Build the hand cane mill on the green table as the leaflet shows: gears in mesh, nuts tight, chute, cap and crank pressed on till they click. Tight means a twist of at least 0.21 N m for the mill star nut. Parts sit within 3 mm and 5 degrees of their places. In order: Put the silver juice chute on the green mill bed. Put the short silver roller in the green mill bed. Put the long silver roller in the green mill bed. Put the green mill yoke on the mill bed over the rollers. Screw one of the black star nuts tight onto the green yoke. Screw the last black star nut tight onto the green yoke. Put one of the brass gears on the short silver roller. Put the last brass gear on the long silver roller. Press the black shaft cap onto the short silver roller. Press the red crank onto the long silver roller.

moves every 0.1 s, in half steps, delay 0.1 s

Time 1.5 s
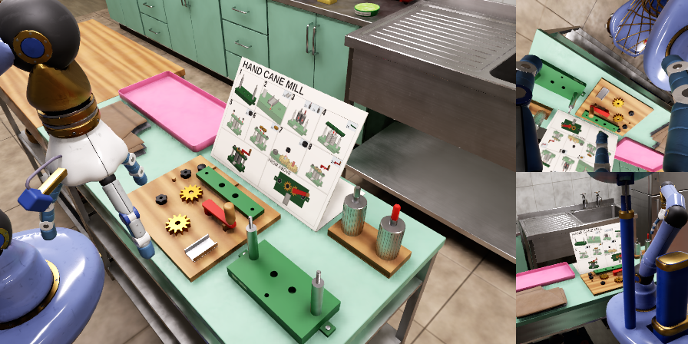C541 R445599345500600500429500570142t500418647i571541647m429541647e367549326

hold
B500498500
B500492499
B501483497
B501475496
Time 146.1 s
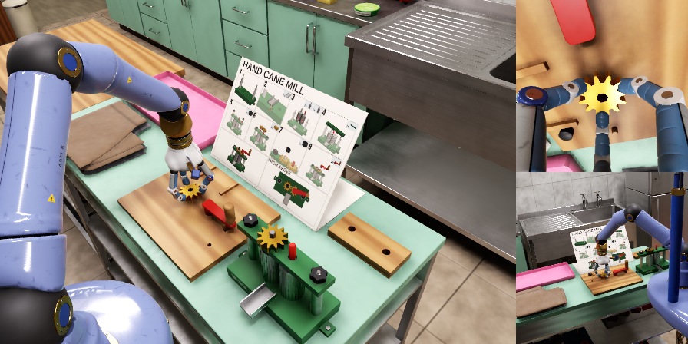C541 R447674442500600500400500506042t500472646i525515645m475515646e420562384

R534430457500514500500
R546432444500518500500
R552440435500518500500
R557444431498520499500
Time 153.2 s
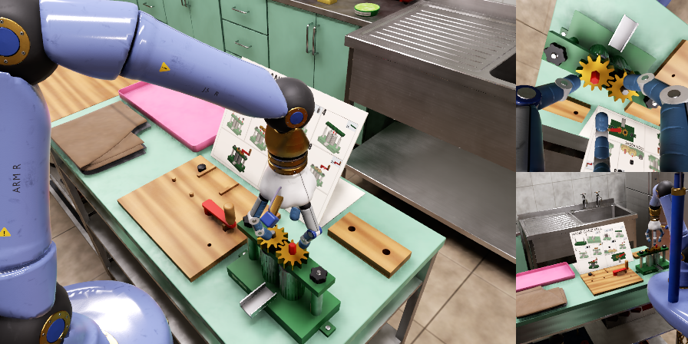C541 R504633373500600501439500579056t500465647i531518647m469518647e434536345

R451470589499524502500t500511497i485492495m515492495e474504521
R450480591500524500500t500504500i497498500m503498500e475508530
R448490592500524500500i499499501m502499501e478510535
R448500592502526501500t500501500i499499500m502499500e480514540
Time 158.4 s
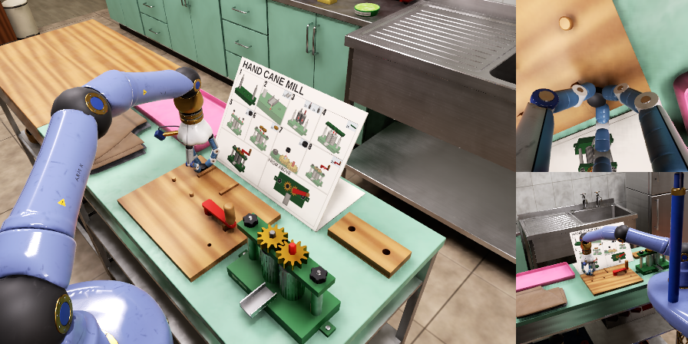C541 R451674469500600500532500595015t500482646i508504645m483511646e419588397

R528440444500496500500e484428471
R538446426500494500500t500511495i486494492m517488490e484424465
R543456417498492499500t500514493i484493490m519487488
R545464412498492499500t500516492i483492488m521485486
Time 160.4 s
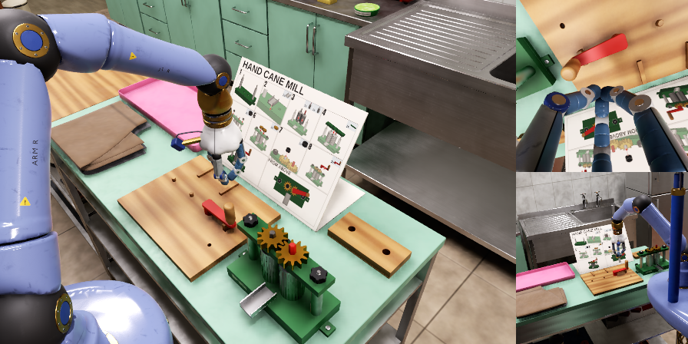C541 R474650423500600501521499598003t500490647i506504647m490506647e421550372

R550512466499564502500t500487499i513507500m489507500e510514514
R560516459500578500500t500493500
R563522458500584500500i504502500m496502500
R560526459500586500500
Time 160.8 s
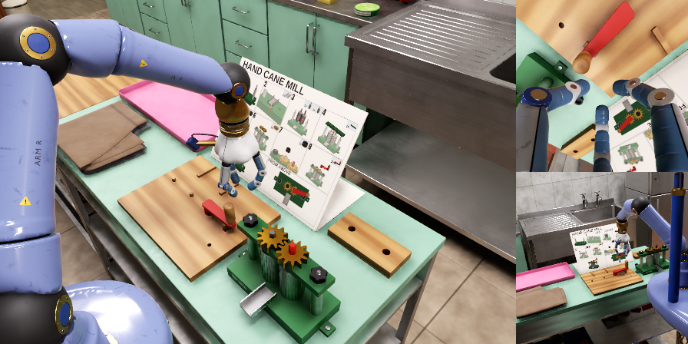C541 R484652416500600501561499579034t500474646i521512646m479513646e423553375

R560532461500586500500e519532530
R556536464500586500500
R551540469498582499500
R546540471499574497500
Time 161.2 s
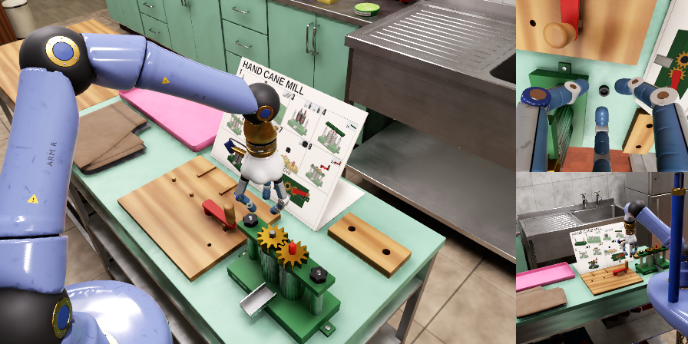C541 R498660407500600501598500518037t500474647i523513646m477513647e430562383

R538538475501564498500
R528532480500550500500
R520522486500534500500e510524514
R511512491501522498500
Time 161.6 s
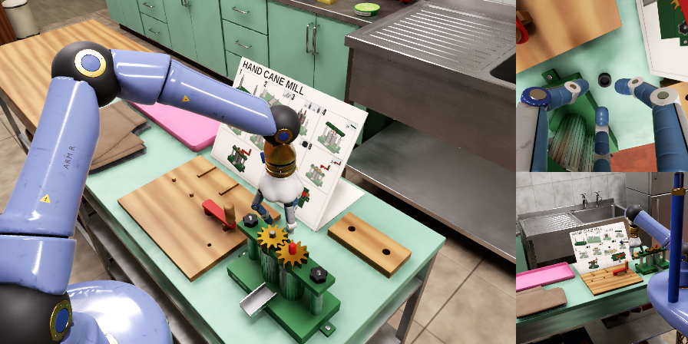C541 R505667402500600500598500478037t500474647i523513646m477513647e434567386

R506506496
hold
hold
hold
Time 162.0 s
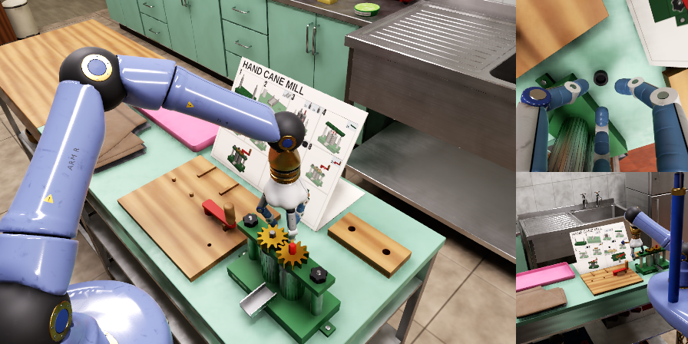C541 R506669401501600500595499468037t500474647i523513646m477513647e435569387

R498520499
R499540497
R499546496
R499542497t500503500i498499500m502499500
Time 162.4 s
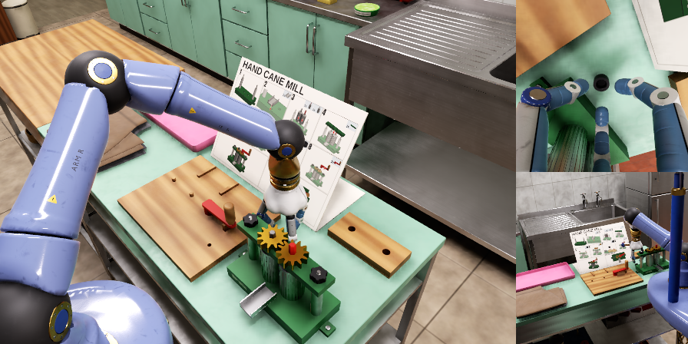C541 R506675401501600500595499468037t500474647i523513646m477513647e436571388

R499534497500500500500t500505500i496498500m504498500
R498522499t500505500
R500512500t500505500i496498500m504498500
Rt500505500i496498500m504497500
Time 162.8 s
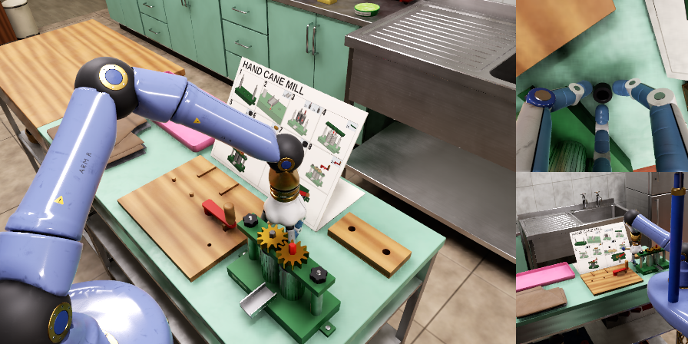C541 R506681401500600500595500468029t500479647i519511646m480512647e438575390

Rt500505500i496498500m504497500
Rt500505500i496498500m504497500
Rt500505500i496497500m505498500
Rt500504498i495497497m506497497
Rt500510494i486492492m514492492
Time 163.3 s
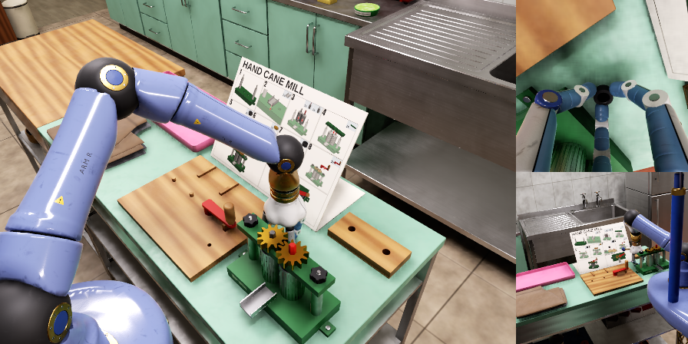C541 R506681401501600500595500468020t500484647i516509647m484509648e438575390

Rt500516490i479488486m522487485
R501496498t500517490i478488486m522487485
R501476498
R497456503500504500500t500515492e483484494
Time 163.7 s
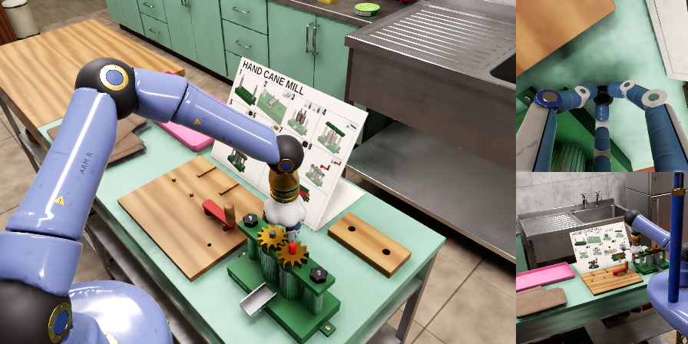C541 R506681400501600500595500468017t500486645i515508646m485509646e438575390

R486456523500520500500i478490487
R474470544500536500500
R468490557500546500500
R468506557500546500500
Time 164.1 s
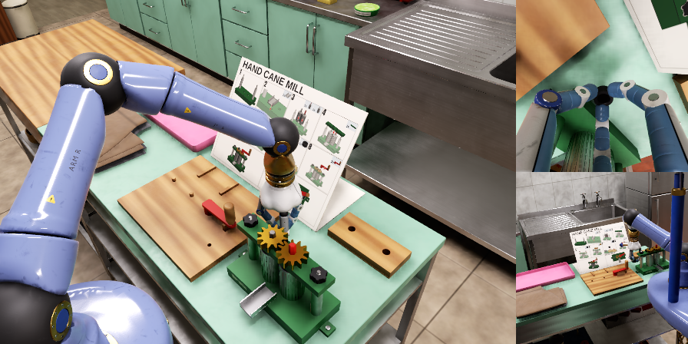C541 R503673405501600500590500455017t500486645i515508646m485509646e432573389

R472514552500542500500
R477514543500534500500
R484510528500524500500
R490506518502516501500
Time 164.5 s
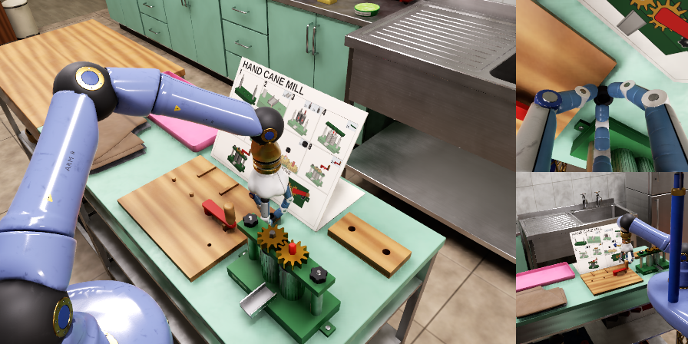C541 R496676417501600499570499429016t500486645i515508646m485509646e426579393

R495502509
hold
R500500500500500500500i478491487m522486485
hold
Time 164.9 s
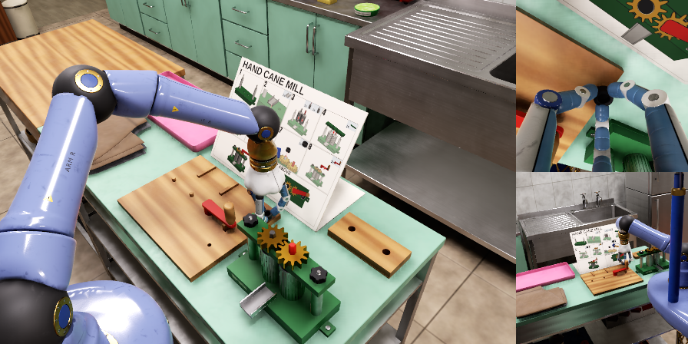C541 R495676419501600500566500425016t500486645i515508646m485509646e426579394

hold
R500502500e497506503
R500504500e501508504
R500504500e499504502
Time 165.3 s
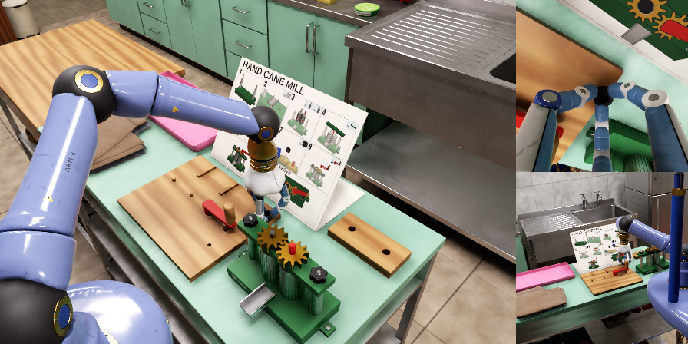C541 R495677419501600500566500425017t500486645i514508646m485509646e426580394

R501504498e501504503
R501506498
R500506500
hold
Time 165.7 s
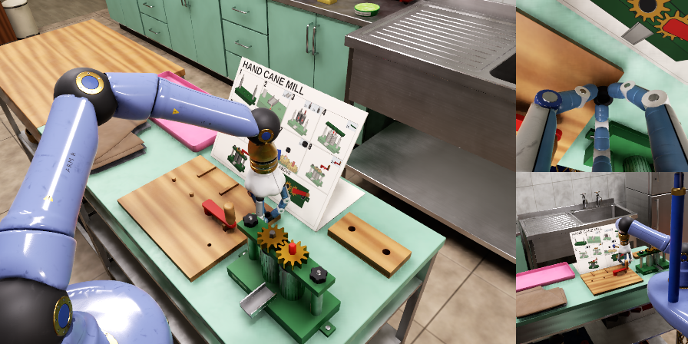C541 R495678419500600500566500425017t500486645i514508646m484509646e426581394

hold
Rt500511494i483493491m517489489
Rt500504498i494498497m506496497
Rt500499500i501500500m500501500
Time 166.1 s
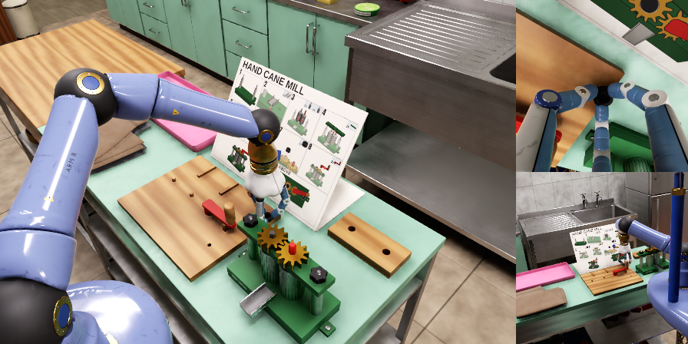C541 R495678419501600500566500425017t500486645i514508645m484509646e426581395

Rt500499500i501501500m499501500
Rt500499500i501501500m499501500
Rt500498500i501501500m498501500
Rt500494500i505503500m496502500
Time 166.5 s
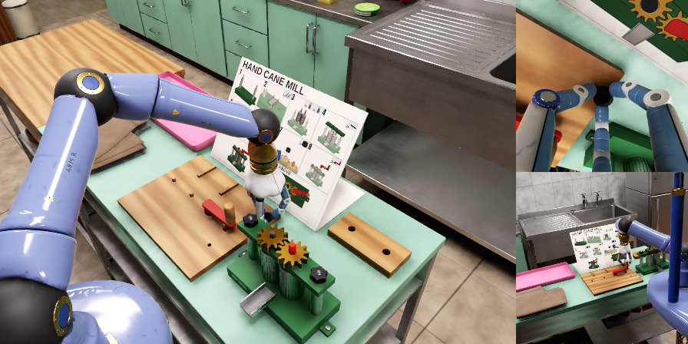C541 R495678419501600500566500425021t500483646i516510646m482510647e426581395

Rt500487500i511506500m491505500
Rt500486501i511506501m490506500
hold
hold
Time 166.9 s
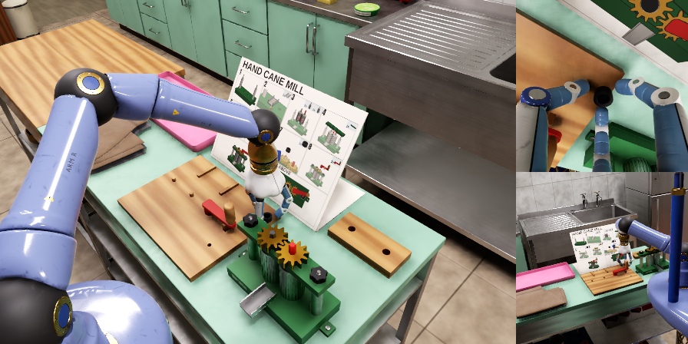C541 R495678419500600500566500425045t500470646i526515646m474515647e426581395

Rm499501500
hold
R500498500
R502496501
R503496497
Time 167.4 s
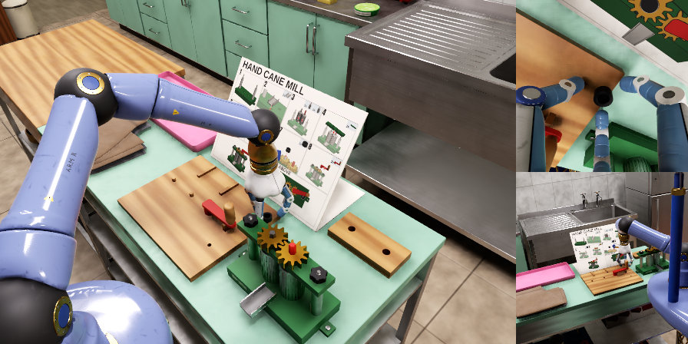C541 R496678419501600500566500425050t500467647i528516647m471517647e426581394

R506498494
R510500489
R513500487
R511500487
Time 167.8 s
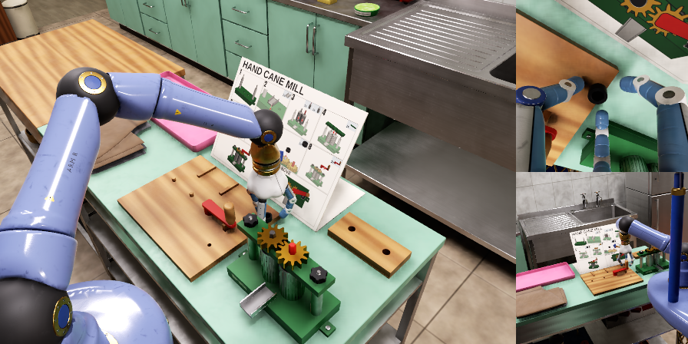C541 R498678417500600500566500425050t500467647i528516647m471517647e427580394

R511500487
R511500485
R513498486
R513498486
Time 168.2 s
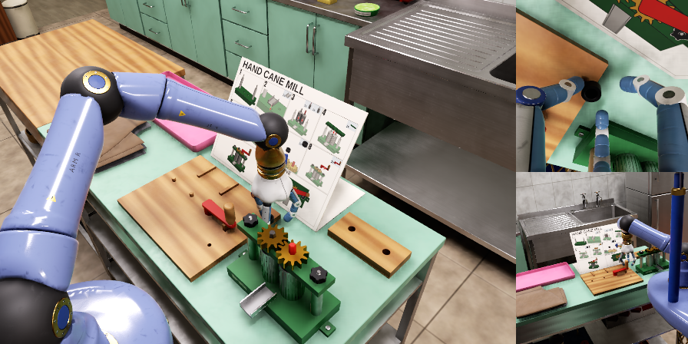C541 R500678414500600500566500425050t500467647i528516647m471517647e429580394

R511500487
R511500487
R510500489
hold
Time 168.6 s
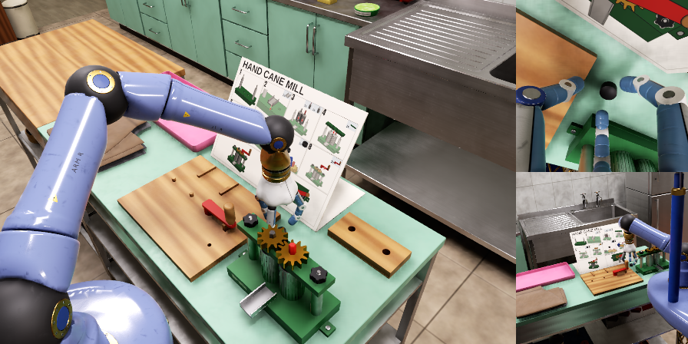C541 R502677411500600500566500425050t500467647i528516647m471517647e431579393

hold
hold
R500500500500482500500t500505500i495497500m504497500
R501500498500464500500
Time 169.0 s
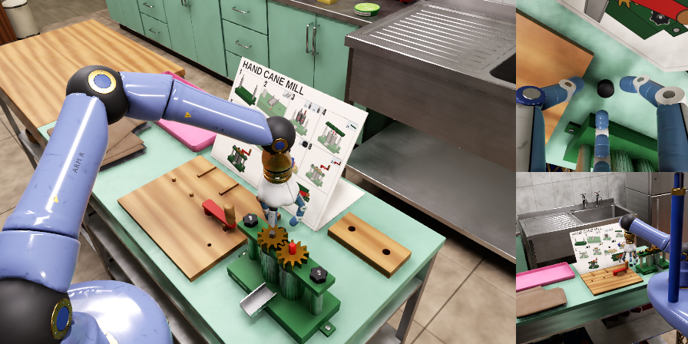C541 R503678411501600500570500429048t500468647i527516647m472516647e432579393

R501498496500454500500t500505500m505497500e506494496
R503498497500450500500t500503499i496498499m504498499
R503498499500448500500t500507498i491495497m509495497
R503498499500448500500t500501500i500499500m501500500
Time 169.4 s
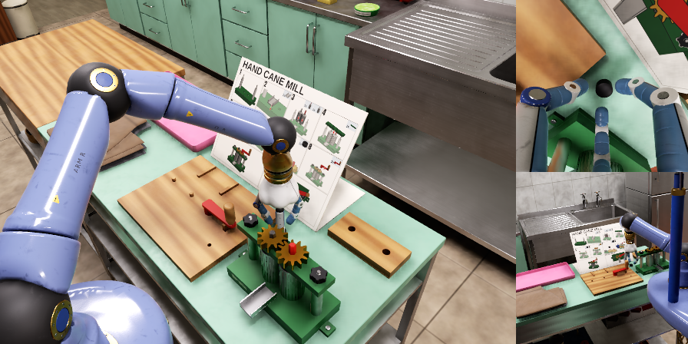C541 R503677410501600500589500454036t500474646i522513646m477513646e433578392

R501500498500448500500t500499501i502501501
R501498498500450500500t500497501
R501498496500450500500e508492494
R503500497500450500500
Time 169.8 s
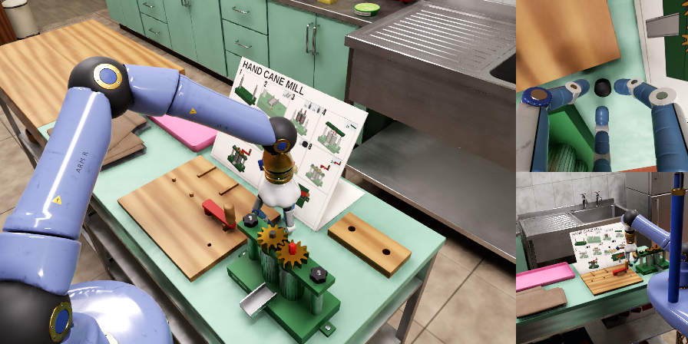C541 R503677410501600500600500492036t500474647i522513647m478513646e435574390

R503508499500458500500m499500500
R501516498500470500500t500503500i497499500m502499500
R499518497500484500500t500505500i495497500m504498500
R500516500t500505500m504498500
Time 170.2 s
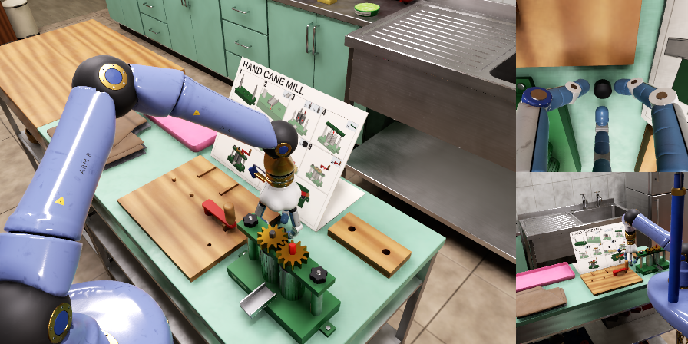C541 R504680409501600500598499520032t500476647i520512647m479512646e438574389

R500510500t500505500i495497500m504498500
R500504500t500505500i495497500m504497500
Rt500505500i495497500m504497500
R500500500t500505500i497498500m504497500
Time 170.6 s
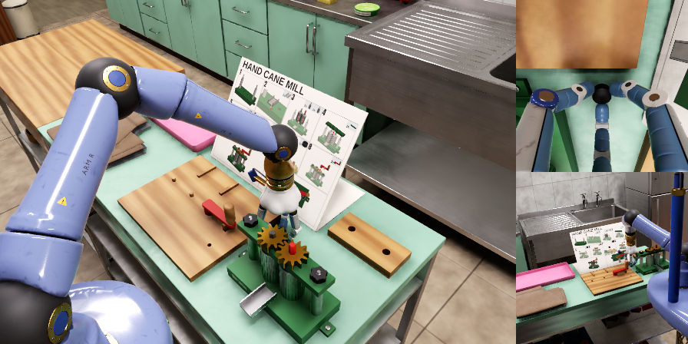C541 R504681410501600500598499520021t500482647i515509648m483510647e438575389

Rt500504498i494496497m505497498
Rt500511494i485491491m514492492
Rt500517490i478487485m521488486
Rt500518490i477487484m522487485
R500496500t500517491i478488485m521488486
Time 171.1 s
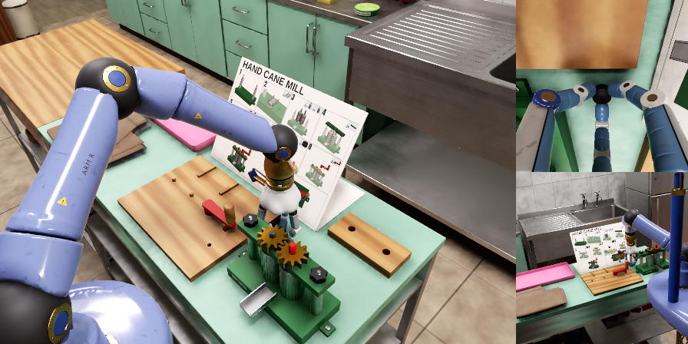C541 R504682410500600500598499520018t500483646i514508646m484509646e438575389

R500476500
R501452498
R499430496500496500500
R498418493500490500500e480460478
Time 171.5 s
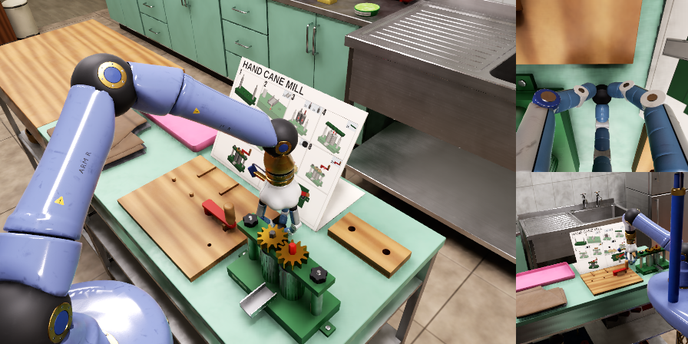C541 R504676410501600501598499520018t500484646i514508646m485509646e437572388

R496412486497482501500
R495412477497474501500
R496418467500462500500
R494428462500452500500
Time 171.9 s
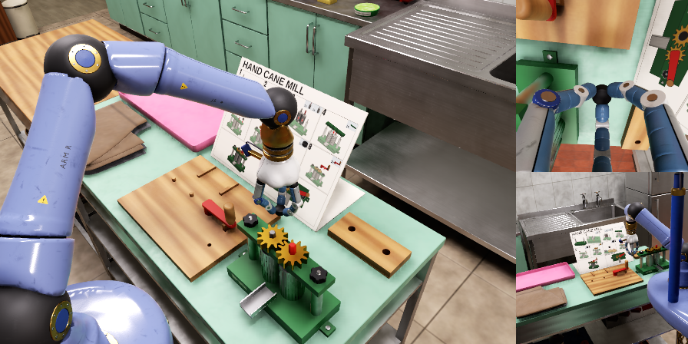C541 R503658407501600500595499532018t500484646i514508646m485509646e433561382

R493440459497448501500
R493448458497446501500e493460458
R494456456497444501500i478489486m521487486
R493462453498444499500
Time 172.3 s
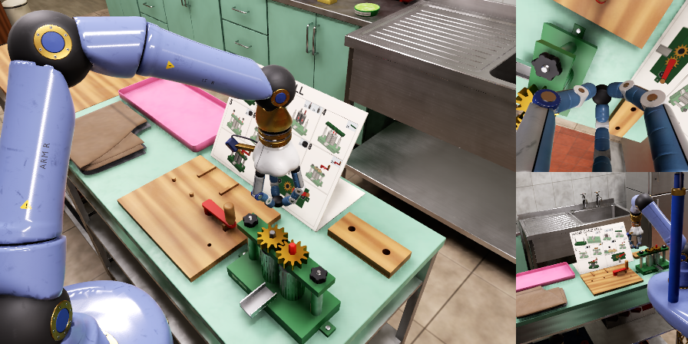C541 R502644398501600501576499565018t500484646i514507646m485509646e431550371

R493472451500446500500
R492482449499446502500
R494492449497448501500
R495500452498452499500
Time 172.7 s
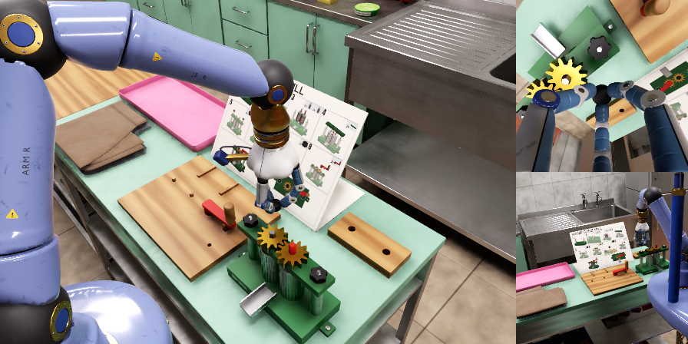C541 R500638388500600501544499590018t500484646i514508646m484509646e431542359

R493506458498458499500
R493508464500466500500e501490479
R496508475499476502500
R497506484497486501500
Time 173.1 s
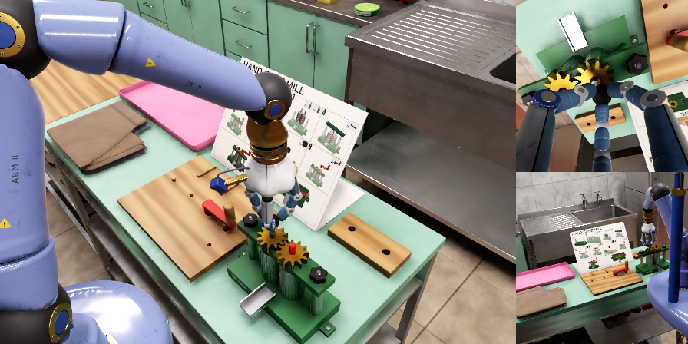C541 R499639378500600501511499599018t500484646i514508646m484509646e431538351

R499502491498494499500
hold
Ri477490486
hold
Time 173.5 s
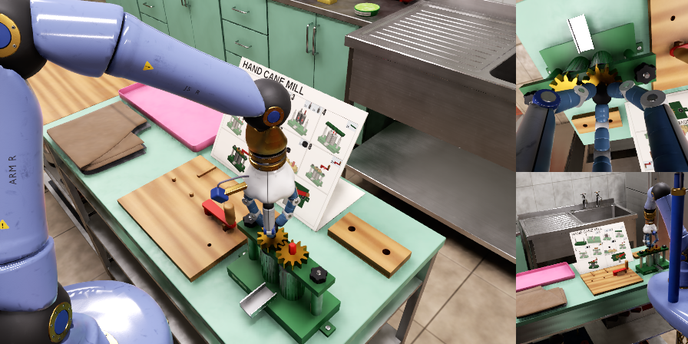C541 R498640376500600500506500600018t500484646i514508646m484509646e431538351

hold
R500502500
R502506501
R502508501
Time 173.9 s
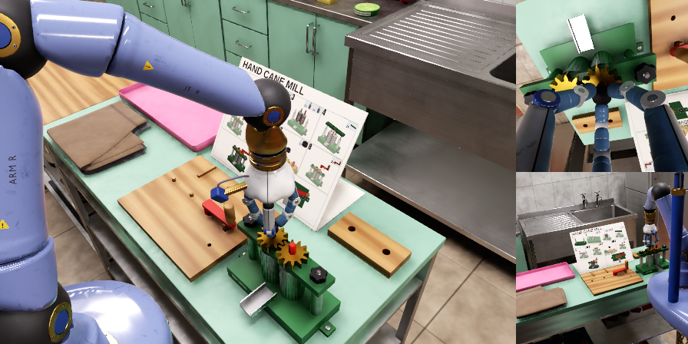C541 R498640376500600500506500600018t500484646i514508646m484509646e431538351

R500506500
R500506500
R500508500
R500508500
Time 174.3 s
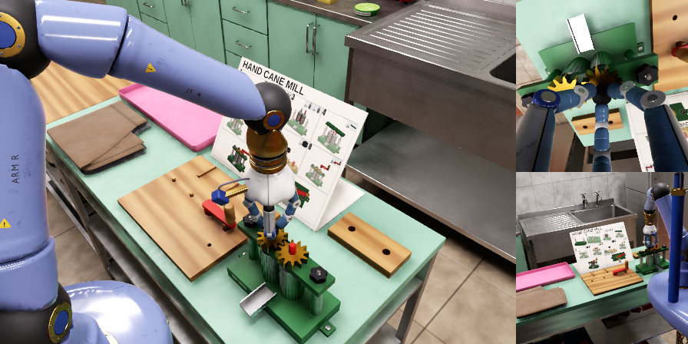C541 R499641376500600500506500600018t500484646i514508646m484509646e432538352

R500506500
R500506500
R500508500
R500508500
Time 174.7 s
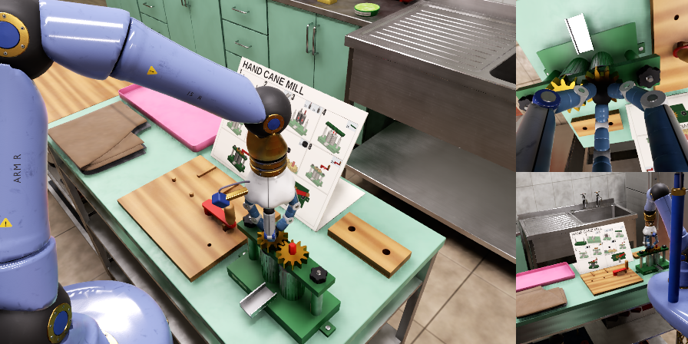C541 R499643376500600500507500600018t500484646i514508646m484509646e433539353

R501506498
R501508498
R501510498
R500510500
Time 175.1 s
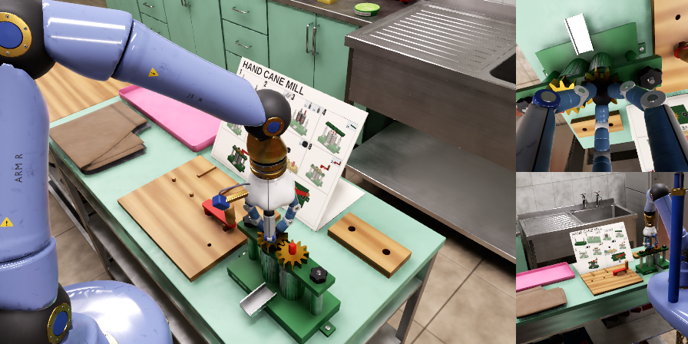C541 R499644376500600500507500600018t500484646i513509646m484509646e433539353

R503510499i479489487m522488487
hold
hold
R500502500
R500494500
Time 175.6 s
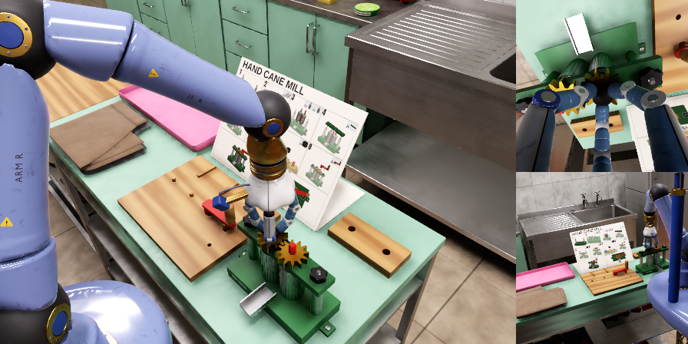C541 R499644376500600501507499600018t500484645i514509646m484510646e433539353

hold
R501496498
hold
Rt500515492m523487486
hold
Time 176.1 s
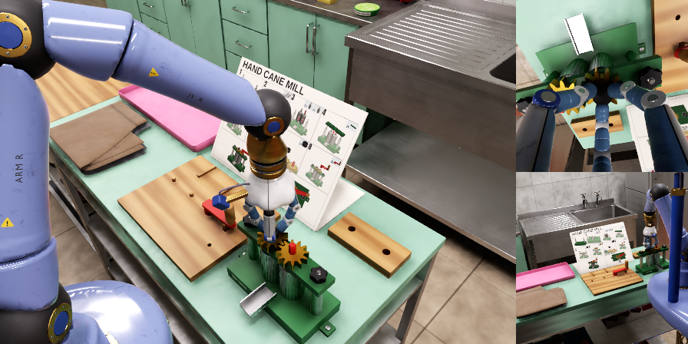C541 R499644376500600500507500600018t500484646i514509646m484510646e433539353

hold
R500498500t500508496i488494494m512493494
Rt500501500i499500500m501500500
Rt500499500i501500500m499500500
Rt500499500i501501500m499501500
Rt500498499i501501499m499501499
Rt500498499i502501499m498501499
Rt500494500i506503500m495502500
hold
R500496500t500496501m498501501
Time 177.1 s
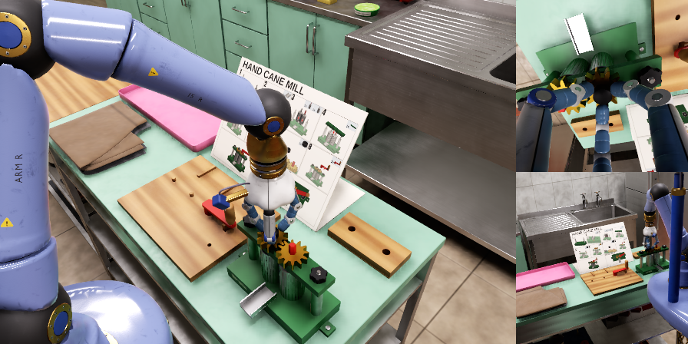C541 R499644376500600500507500600027t500479645i518511646m480512646e433539353

R497476503t500498501
R490460511t500495501i503502500m497502500
R471464535500504500500t500494500i505503500m495503500
R454480560500508500500t500495500
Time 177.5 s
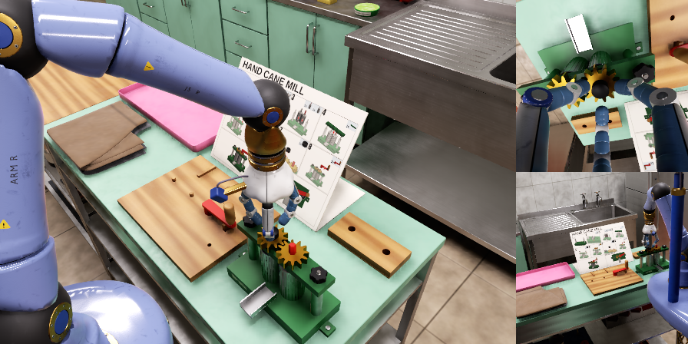C541 R498639377500600500507500600036t500474647i522513647m478513647e431537350

R445498576500510500500i503501500e470506519
R441510581499510502500e470512532
R439520581501510503500e473516535
R440528577502510501500e474518538
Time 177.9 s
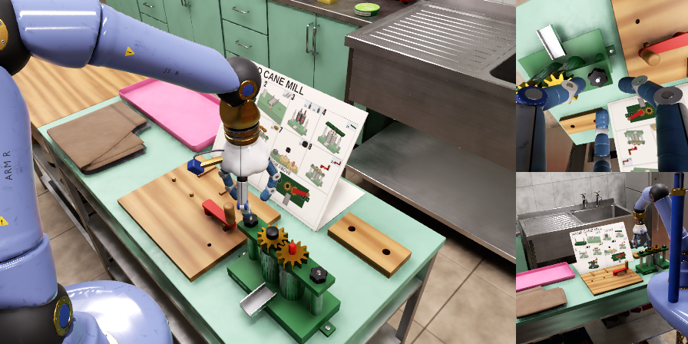C541 R485638394500600500514500599046t500469647i527515647m473516647e424539355

R441536575502510501500e475522542
R444544572502510501500
R447552569502510501500
R451558564500510500500
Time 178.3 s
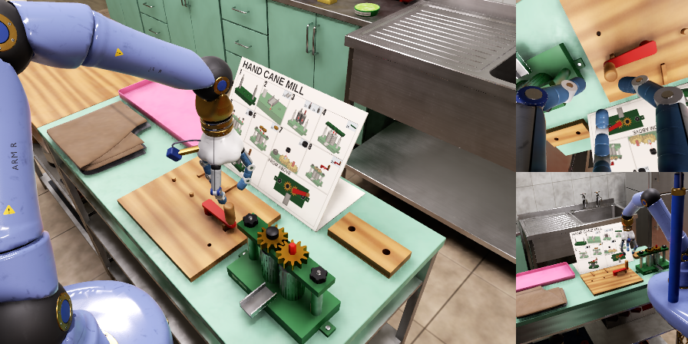C541 R474645409500600500521500598046t500469647i527515647m473516647e419543363

R455560559502510501500
R459558552502510501500
R469548542502508501500
R476540534502506501500e485530531
